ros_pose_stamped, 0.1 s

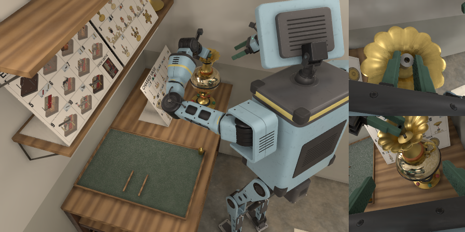R 459 -74 409, 50 61 -61, 67 -72 -17, 110. L 557 34 380, 22 -73 -64, -96 -28 -1, 21. Base. Camera -439 818 1274, 58 -34 -74, -51 -86 -1
right_pose: {position: {x: 0.4586, y: -0.0741, z: 0.4086}, orientation: {x: -0.849, y: -0.295, z: -0.375, w: 0.229}}
right_gripper: {position: 0.1096}
left_pose: {position: {x: 0.5570, y: 0.0339, z: 0.3801}, orientation: {x: 0.724, y: -0.546, z: 0.339, w: 0.252}}
left_gripper: {position: 0.0206}
base: {forward: 0.0000, left: 0.0000, turn_left: 0.000}

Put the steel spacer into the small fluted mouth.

left_pose: {position: {x: 0.5570, y: 0.0339, z: 0.3761}, orientation: {x: 0.724, y: -0.546, z: 0.339, w: 0.252}}
left_gripper: {position: 0.0001}
base: {forward: 0.0000, left: -0.0001, turn_left: 0.000}
